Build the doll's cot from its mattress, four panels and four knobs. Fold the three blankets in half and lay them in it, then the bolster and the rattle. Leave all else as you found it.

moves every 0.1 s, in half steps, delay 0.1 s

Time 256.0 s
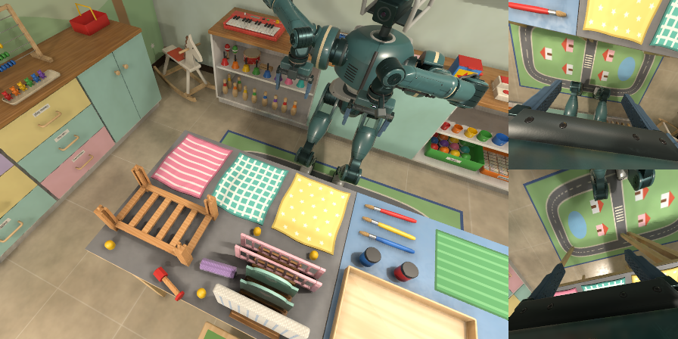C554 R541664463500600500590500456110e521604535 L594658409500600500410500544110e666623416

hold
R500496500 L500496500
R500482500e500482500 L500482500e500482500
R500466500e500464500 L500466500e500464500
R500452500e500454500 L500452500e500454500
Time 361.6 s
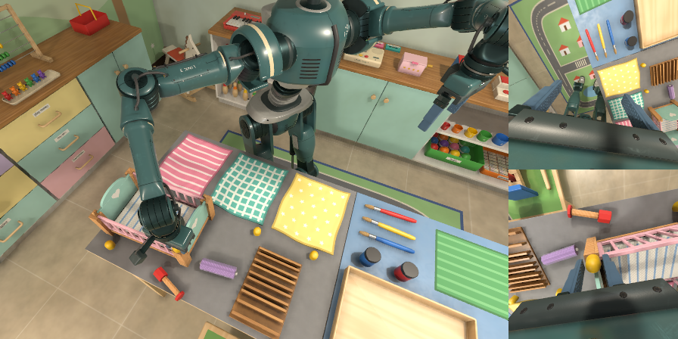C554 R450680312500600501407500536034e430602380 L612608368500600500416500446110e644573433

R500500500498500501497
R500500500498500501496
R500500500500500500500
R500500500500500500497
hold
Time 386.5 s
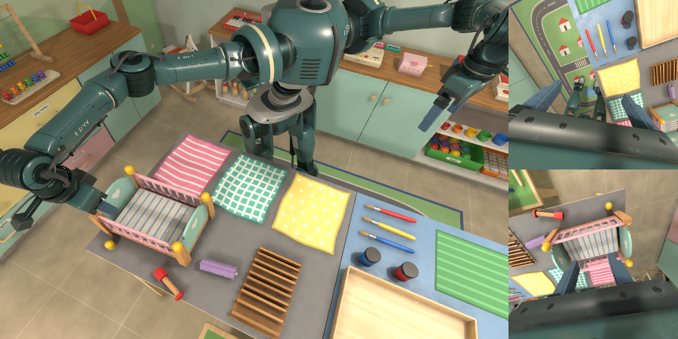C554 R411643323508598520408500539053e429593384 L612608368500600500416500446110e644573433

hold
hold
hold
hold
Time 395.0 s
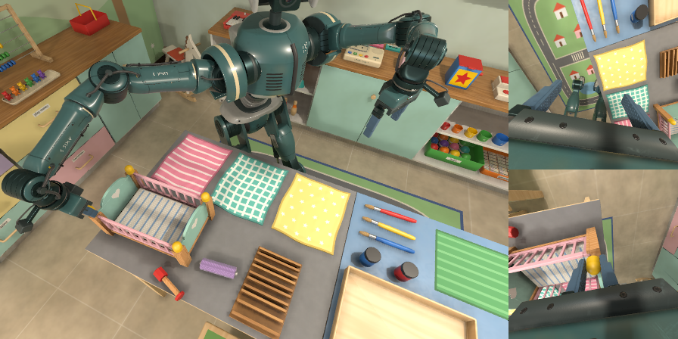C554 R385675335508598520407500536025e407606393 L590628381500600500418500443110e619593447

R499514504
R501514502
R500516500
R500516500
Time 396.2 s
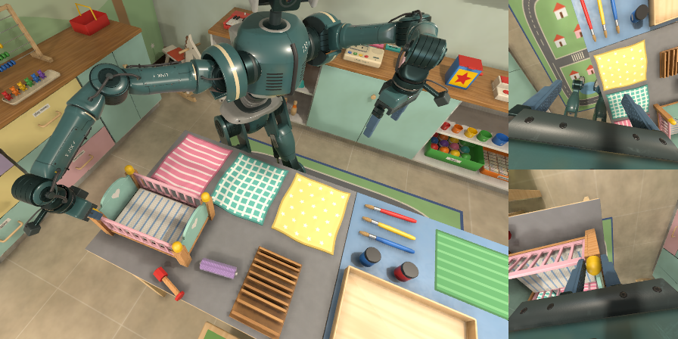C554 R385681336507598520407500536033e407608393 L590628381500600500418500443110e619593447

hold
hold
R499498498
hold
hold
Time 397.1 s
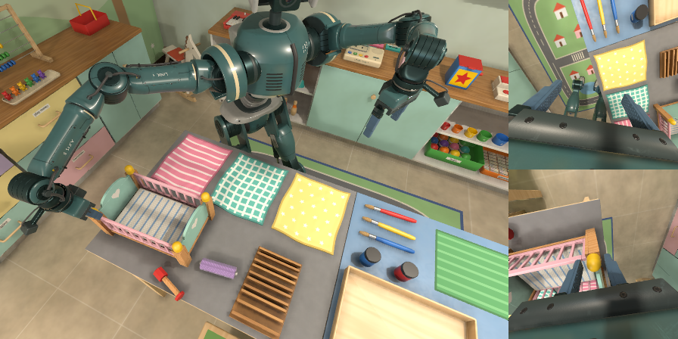C554 R385676336508598520407500536045e407607393 L590628381500600500418500443110e619593447

R517434513
R514460510
R506486504500500500500
hold
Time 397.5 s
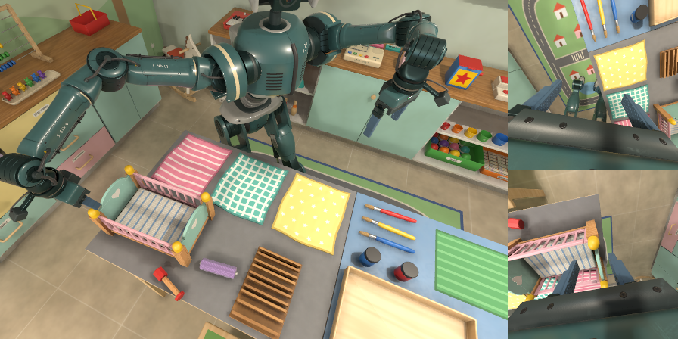C554 R387665338508598519407500536055e407600397 L590628382500600500418500443110e619593447

hold
hold
R500490500e500492500 L500490500e500490500
R500474500e500476500 L500474500e500474500
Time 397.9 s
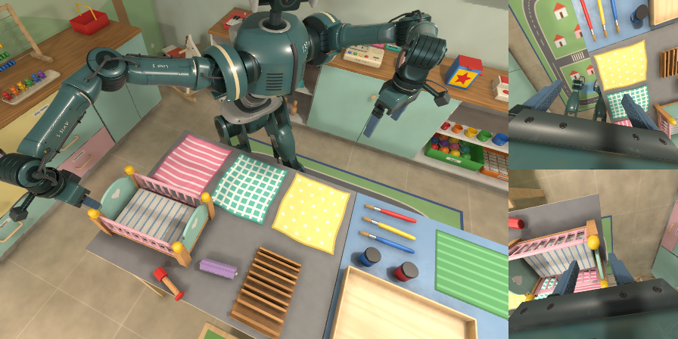C554 R387664338508598520407500536055e407599397 L590627381500600500418500443110e619593447

R500458500e500462500 L500458500e498460501
R500450500e500458500 L500450500e497456499
R500452500e500458500 L500452500e497456499
R500458500e500458500 L500458500e500458500
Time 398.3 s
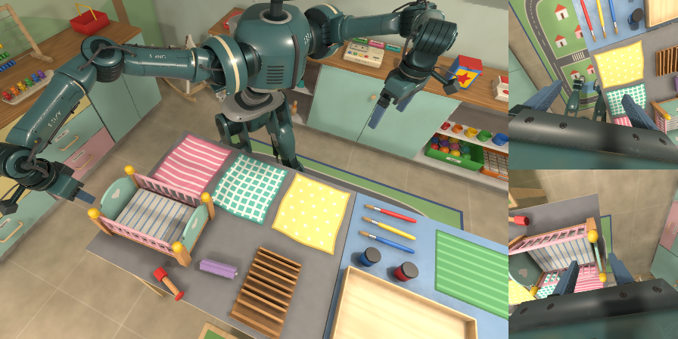C554 R387656338508598520407500536055e407593397 L590618381500600500418500443110e618586447

R500462500e500460500 L500462500e500460500
R500466500e499462498 L500466500e502462499
R500478500e499470498 L500478500e504470501
hold
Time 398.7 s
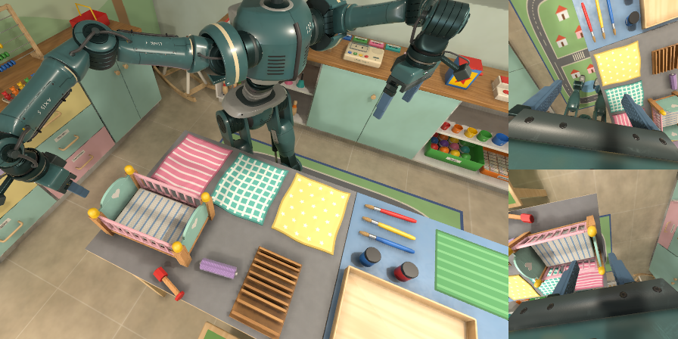C554 R387648338508598520407500536055e407584397 L590610381500600500418500443110e618577447

hold
hold
hold
hold
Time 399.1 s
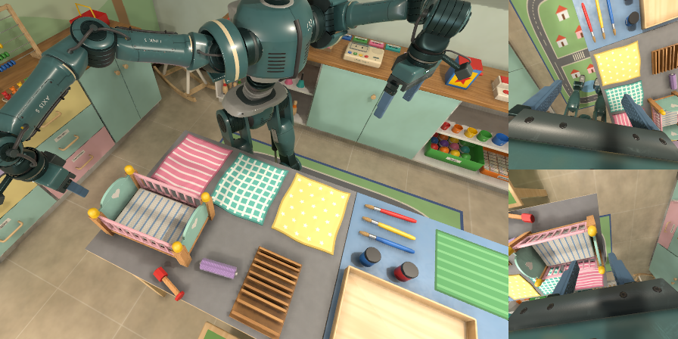C554 R387648338508598520407500536055e407583397 L590610381500600500418500443110e619576448

R502500499
R507504496497498497500
R519514487493496492500
R533524478491494486500
R551532470485490482500
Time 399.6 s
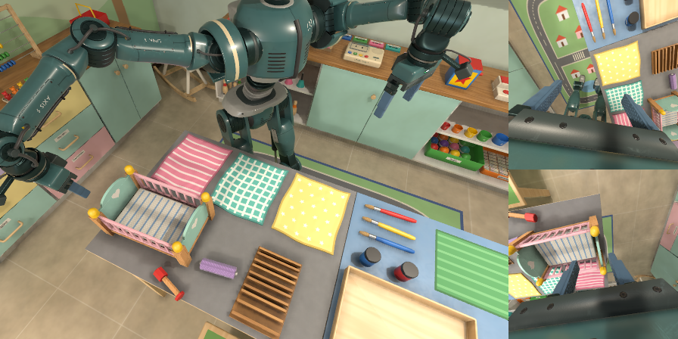C554 R389649337510598517406503535055e407583397 L590610381500600500418500443110e619576448

R569536462481488475500e496514499
R585538457476490468500e495516497
R603540450473490463500e495522497
R621534444469490460500e495526497
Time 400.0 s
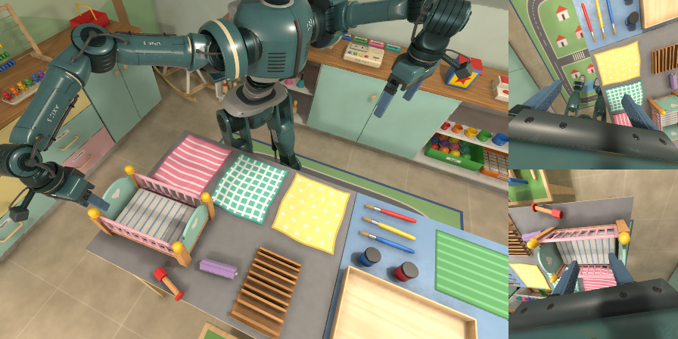C554 R403656329527596506406524526055e406587397 L590610381500600500418500443110e619575448

R636524441466492455500
R651512440464498451500
R660500442466502448500
R664486442467506446500
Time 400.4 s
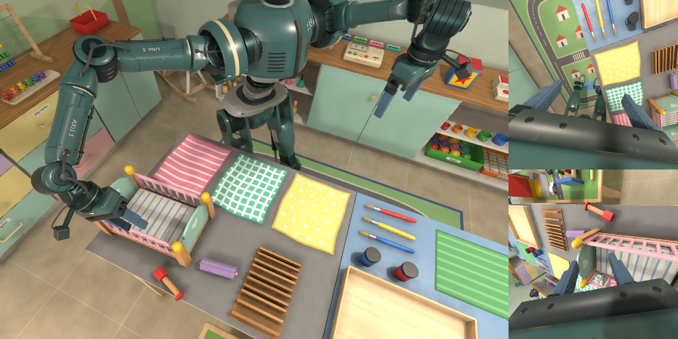C554 R431661317556582487419557512055e404593396 L590610381500600500418500443110e619576448

R665472446469512445500
R660462454476520447500
R654456463483524449500
R644458470493528454500
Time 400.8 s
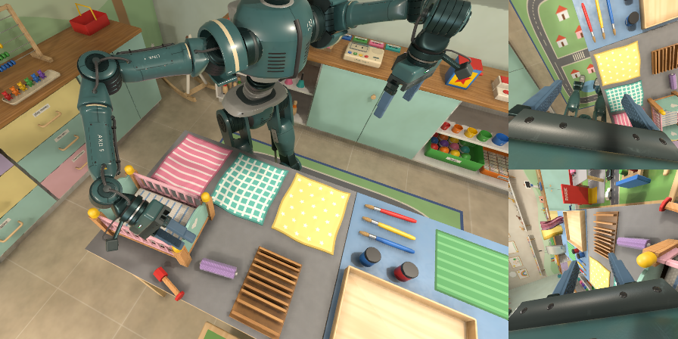C554 R466656306580550466448585502055e405600392 L590610381500600500418500443110e619576448

R635464482503530459500
R626474493516530465500
R616478501530532471500
R602476501547534469500
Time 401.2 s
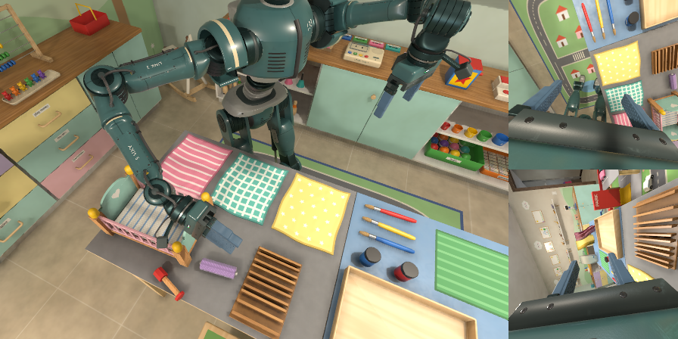C554 R494649302582526450477597512055e409606386 L590610381500600500418500443110e619576448

R590474503556536471500
R584482510552534480500e533508461 Le501500502
R579496520543524496500
R579506532539518510500
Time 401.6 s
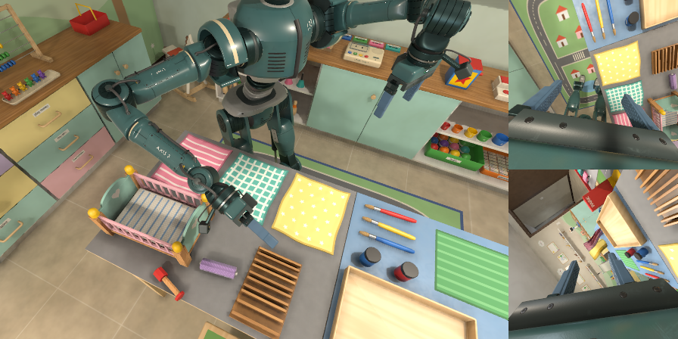C554 R514645303574531441502588548055e414610379 L590610381500600500418500443110e619576448

R574520551536510519500
R559526562532502527500
R548524574530498532500
R540522586529492535500
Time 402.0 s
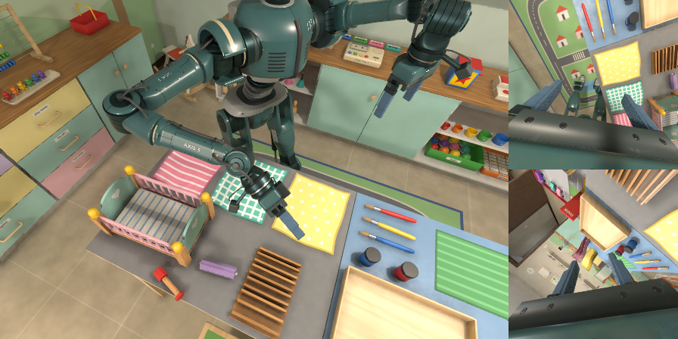C554 R529648313564555447497571570055e424610369 L590610381500600500418500443110e619575448

R529522592527488537500
R516518590524486538500
R505512589519484538500
R497508585517484537500
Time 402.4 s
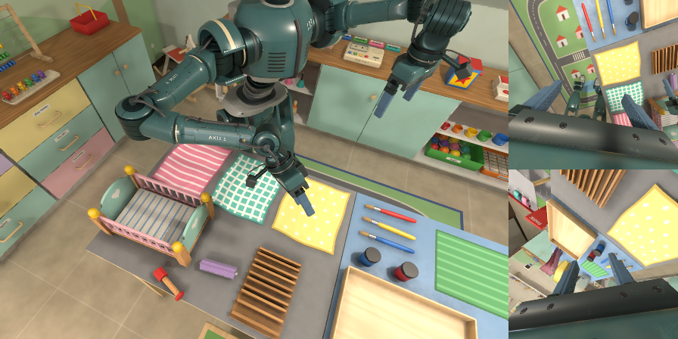C554 R535653332549580464474553581055e434608362 L590610381500600500418500443110e619575448

R491506579516484535500
R484502571513482533500
R480498560510482530500
R479496551509486527500
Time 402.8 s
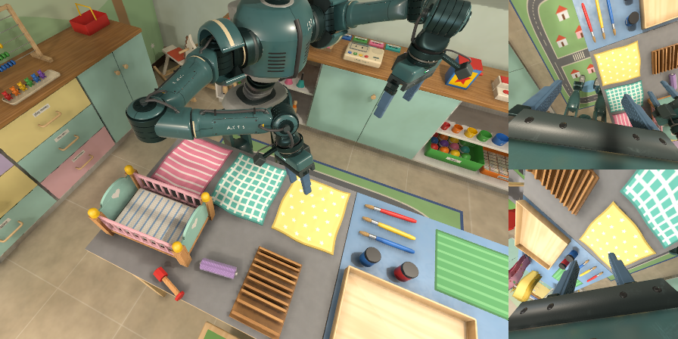C554 R533654349530593479452534581055e442605359 L590610381500600500418500443110e619575448

R483496542506488523500e525482492
R485496530505490520500
R488496521504492513500
R490498514503494509500
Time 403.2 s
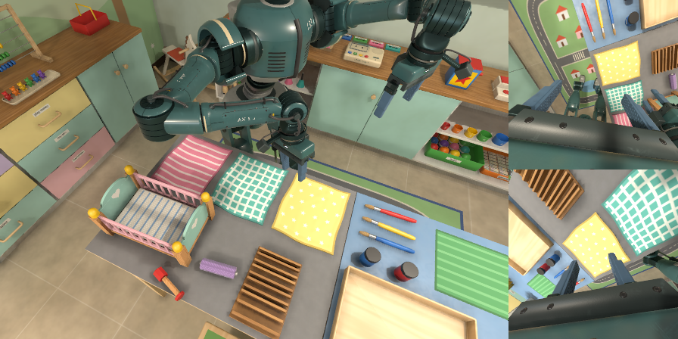C554 R529653358515598485440521577055e447602357 L590610381500600500418500443110e619575448

hold
R499500503
hold
hold
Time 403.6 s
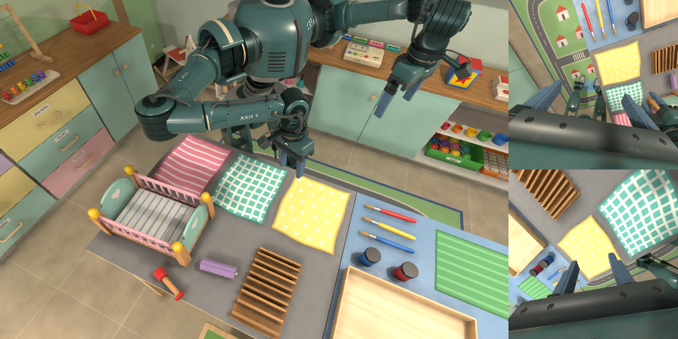C554 R528653360511599487437517575055e448601356 L590610381500600500418500443110e619575448

hold
B500500498
B500500491
B500500482
B500500473
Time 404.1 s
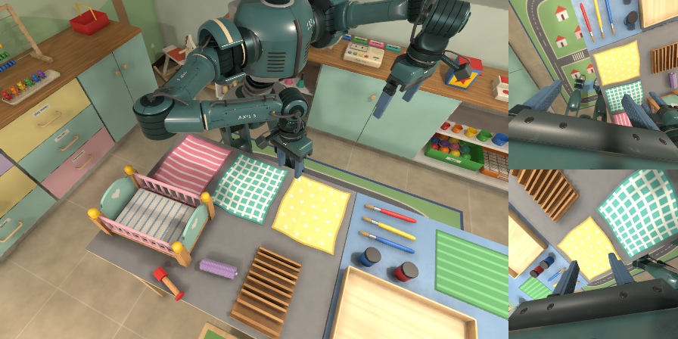C554 R526653360511598487438517577055e447601357 L589610380500600500417500445110e619575447

B500500465
B500501456
B500501449
B500500442
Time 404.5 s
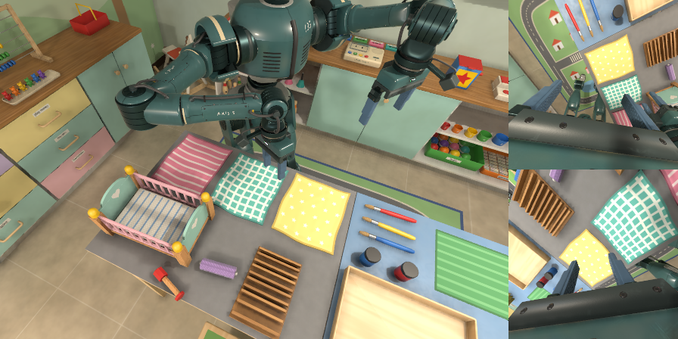C554 R514653359509598485447517583055e435601364 L578610372500600500411500454110e616575436

B500500436
B500500430
B500501425
B500501422
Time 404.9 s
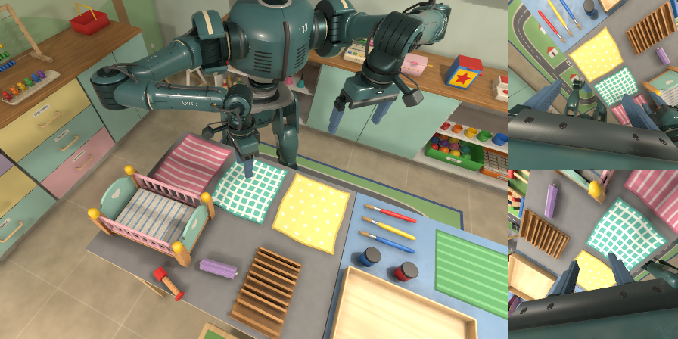C554 R491653361506598484464517592055e417601381 L557610361500600500404500473110e607575417

B500501419
B500500417
B499500416
R500500500 B499500417
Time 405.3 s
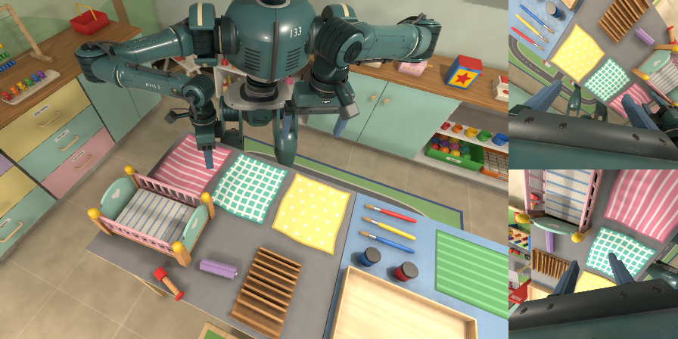C554 R465653370502598483488517598055e398601406 L529610354500600500400500497110e591575397

B500500418
B500501419
B500501423
B500501427
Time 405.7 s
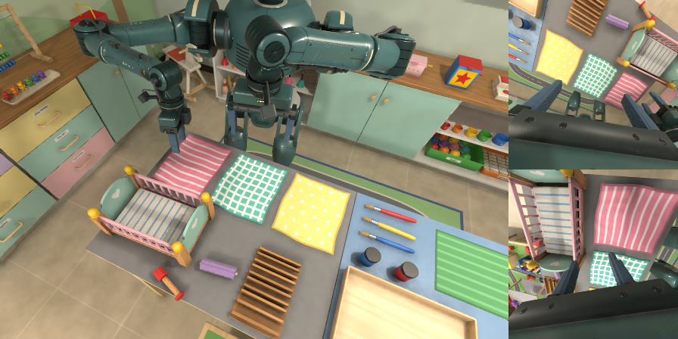C554 R442653384498598483511517598055e385601436 L500610354500600500402500521110e571575380

B500500432
B500500438
B500500444
B500500452
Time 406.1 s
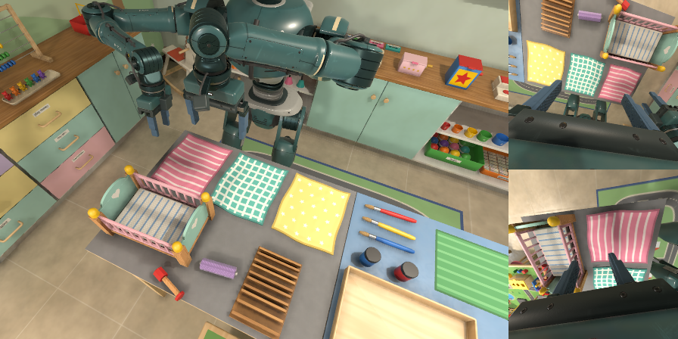C554 R426653400495598483530517594055e380601463 L477610359500600500408500540110e551575370

B500500460
B500500467
B500500476
B500500485
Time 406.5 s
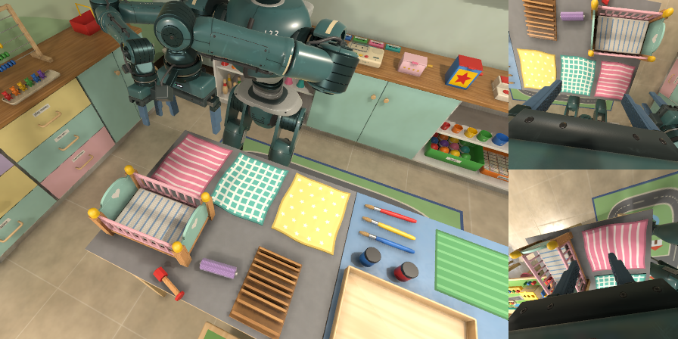C554 R419653411493598484541517590055e380601480 L464610364500600500413500550110e537575366

hold
hold
hold
R503516501502500499500 L499528511500486500496 B500500499
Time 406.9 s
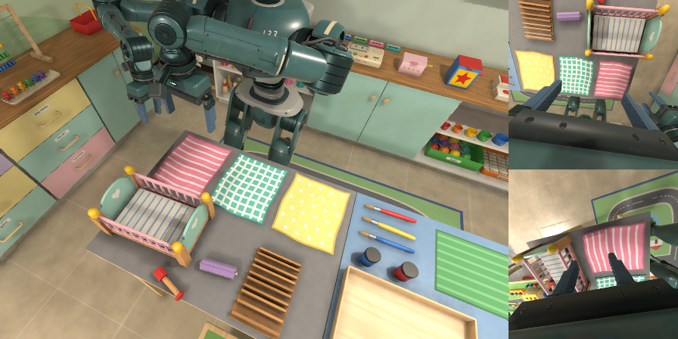C554 R418653412493598484542517589055e381601484 L463610365500600500414500551110e535575366

R506530504 L499556522500472500492
R506538504504500499500 L500568525500466500500
R506536504504500499504 L500566525500466500496
R506536504504500499500 L502566525500466500500
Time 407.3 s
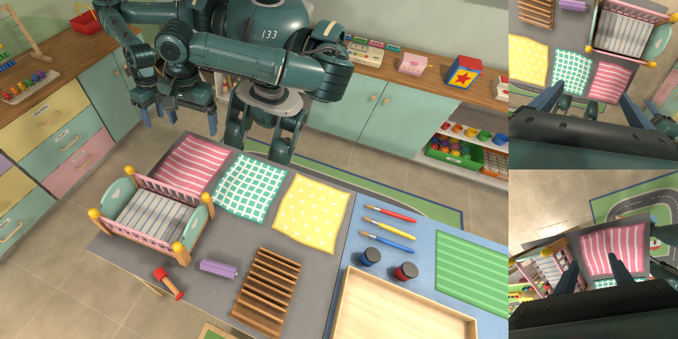C554 R419660413493599487543515589055e381604483 L462623369500600499405501531098e536580363

R506536504 L501568527500466500496
R506538504503500497497 L500568525500466500500
R506536504503500497500 L500566525503466501496e498516494
R506538504504500499500 L500566525503466501500
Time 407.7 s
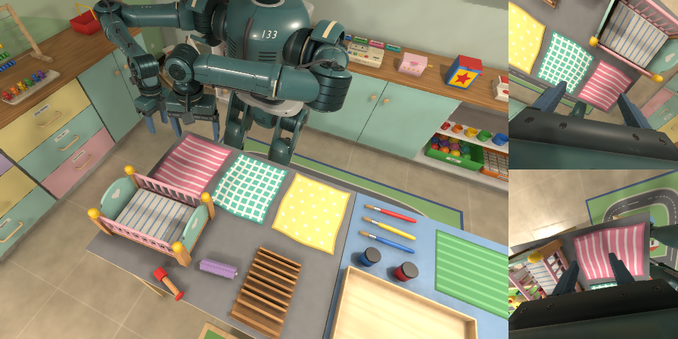C554 R420667414495599489543512589056e381607482 L462636374501600499400501509090e536583362

R506536504 L500566525500466500496
R505536503504500499500 L500566525500466500500
R506536504 L501566527500466500496
R506538504504500499500 L501566527500466500500
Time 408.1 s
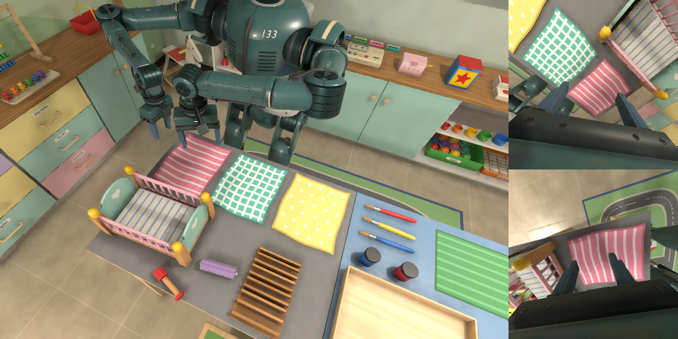C554 R421674415496600491543510590056e381610481 L462650379500600500401500484082e535588361

R506536504 L500566525500466500496
R506536504504500499500 L500566525500466500500
R506536504 L500568525501466502496
R506536504503500497500e502510493 L500566525501466502500
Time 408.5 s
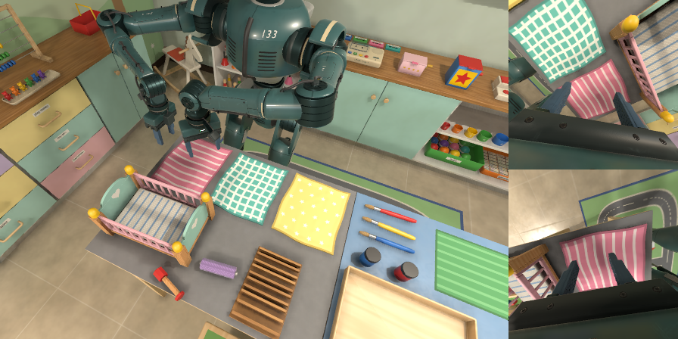C554 R422682416497600494543507590056e381613479 L462664385501600500409500459074e532593361

R506536504e502506493 L500566525500466500495e479522505
R506536504504500499500e503512490 L500566525500466500500e479524505
R506536504504500499504 L500566525500466500496
R506536504 L501568527500466500500
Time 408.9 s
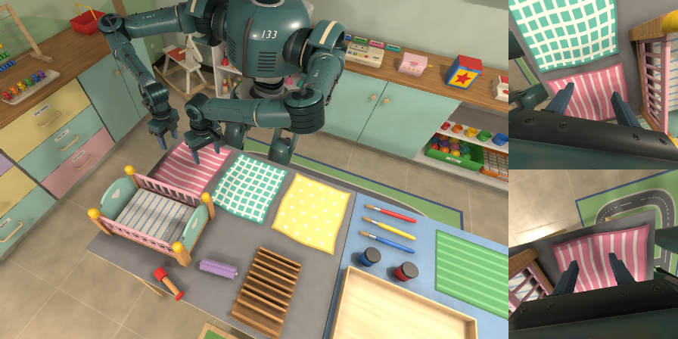C554 R423690416498600496543504590056e382616478 L463679390500600500422500437065e528599361

R506536504502500499500 L500566525500466500496
R506536504504502499497 L500566525501466502500
R506536504504502499500 L502566525500466500496
R506536504504500499500 L500566525500466500500
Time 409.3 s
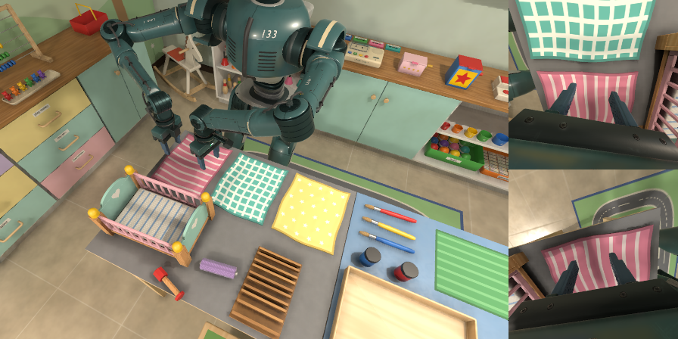C554 R424698417499600499544502590057e383619476 L463693396500600500440500420057e523607363

R506534504 L499562523500468500500
R503522501501500497500 L501538515500480500500
hold
R500500500500500500500 L500500500
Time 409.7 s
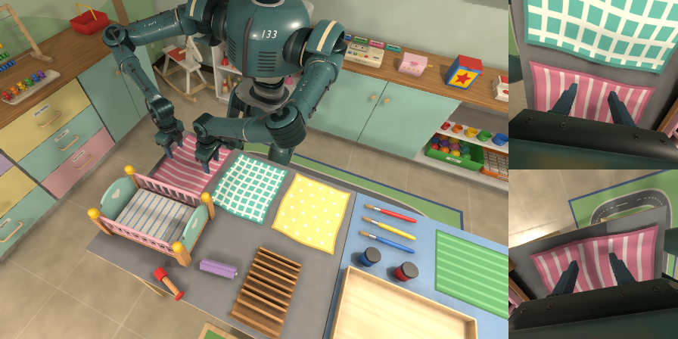C554 R425704418500600500544500590057e384623474 L463704399501600500456500410057e520615365

hold
R500502500 L500502500
R498512501 L498512501
R498522501 L498524501
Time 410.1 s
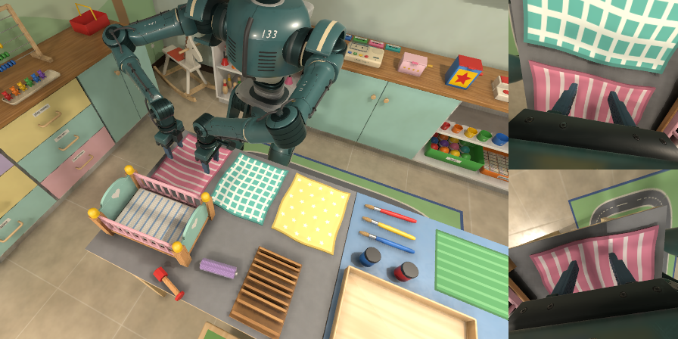C554 R425704418500600500544500590057e384623474 L463704399500600500456500410057e520615365

R498528501 L498530501
R498530501 L498530501
R496530501 L498528501
R498528501 L498526501
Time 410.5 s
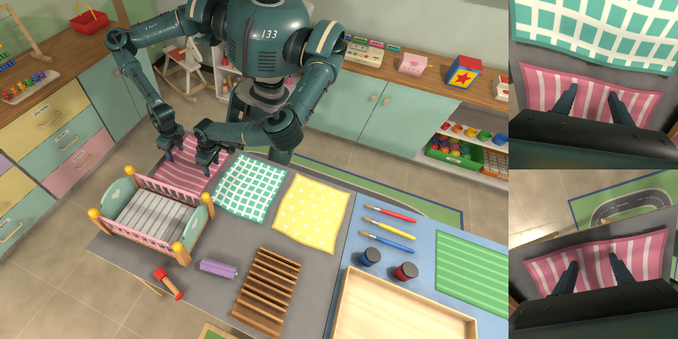C554 R425710418500600500544500590057e384625474 L462710400501600500456500410057e519619366

R498518501 L498516501
L498512501
hold
hold
R498510501500500500495 L498510501501500502495
